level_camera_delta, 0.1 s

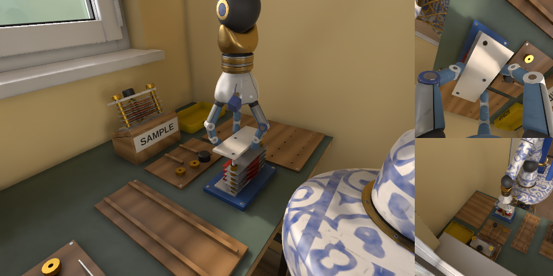R 52 257 452, 0 100 0, -78 0 63, 67, tips 0 -46 147, 33 20 146, -34 21 147. Base. Camera 365, -2 49 87, 100 5 0

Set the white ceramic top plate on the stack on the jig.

R500508500500500500485t500508499i499494499m501494499 B500500500
